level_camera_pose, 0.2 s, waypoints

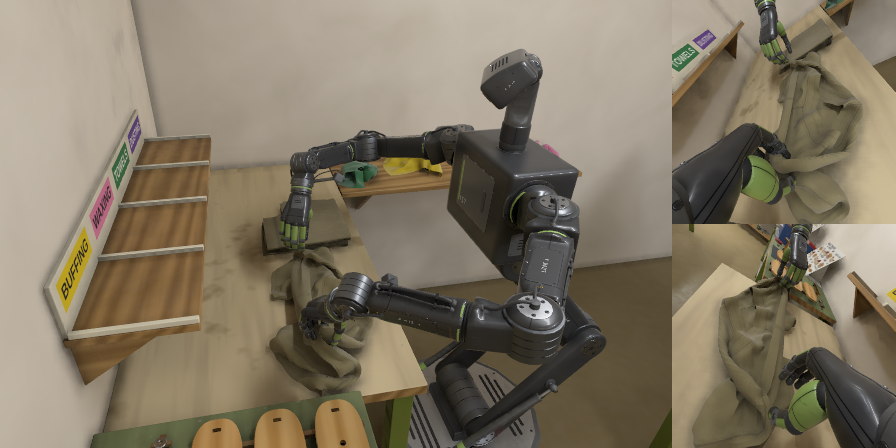R -89 740 1122, 0 100 0, -18 0 -98, 40, tips 15 19 124, 21 74 125, 4 74 125, -12 75 122, -28 77 109. L -10 742 752, 0 100 0, 57 0 -82, 22, tips 16 -31 124, 21 -68 126, 4 -69 125, -13 -65 122, -27 -66 109. Base. Camera 844, 0 52 85, 100 -1 0
R478685530500600500482500402040t500500500i500500500m500500500r500500500l500500500 L498685438500600500557500418022t500500500i500500500m500500500r500500500l500500500 B500500500

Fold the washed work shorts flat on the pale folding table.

R479681529500600500469500405039m500501500 L499681439500600500567500426029t499508501i500497500m500498501r500494500l500493500
